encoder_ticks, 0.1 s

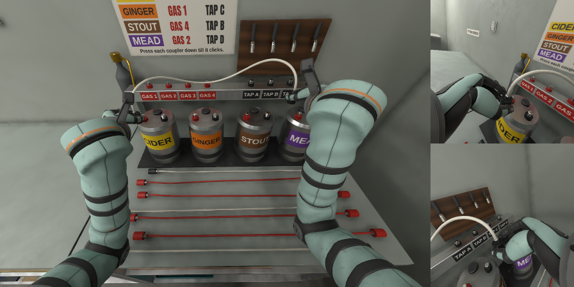R joints 57 9 3 127 32 -134 131, 597 -222 322, 78 38 -50, 45 -89 3, 15, tips 13 26 104, 18 53 105, 4 54 105. L joints 47 10 -3 133 26 -133 138, 571 198 281, 81 -30 -50, -36 -93 -2, 16, tips 13 -25 104, 19 -53 105, 3 -54 105. Torso joints 175. Base. Head 0 32. Camera 215 -19 533, 70 1 -71, 0 -100 -1
2701,2148,2084,3497,2409,521,3535,15,13,26,104,18,53,105,4,54,105,2587,2161,2015,3565,2347,531,3620,16,13,-25,104,19,-53,105,3,-54,105,175,0,0,2048,2047,2411

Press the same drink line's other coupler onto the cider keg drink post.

2717,2139,2080,3486,2389,530,3551,1,18,62,84,16,27,93,4,40,99,2596,2155,2010,3558,2326,545,3638,0,17,-51,93,17,-37,98,4,-44,101,175,0,0,2048,2047,2412
